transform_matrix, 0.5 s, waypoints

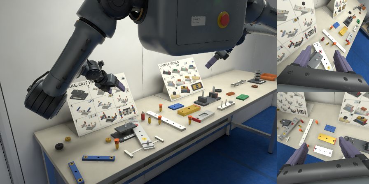R 381 -482 332, 48 44 -76, 64 -77 -4, 94. L 414 110 265, 38 -66 -65, -71 -66 25, 68. Base. Camera -585 478 618, 85 -42 -33, -45 -89 -3
right matrix: 0.606 0.637 0.477 0.381 0.466 -0.770 0.436 -0.482 0.645 -0.042 -0.763 0.332; gripper: 0.094
left matrix: 0.590 -0.712 0.381 0.414 -0.367 -0.657 -0.658 0.110 0.719 0.249 -0.649 0.265; gripper: 0.068
base: 0.000 0.000 0.000

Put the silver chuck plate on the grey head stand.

left matrix: 0.835 -0.237 0.496 0.386 -0.129 -0.962 -0.241 0.153 0.534 0.137 -0.834 0.192; gripper: 0.046
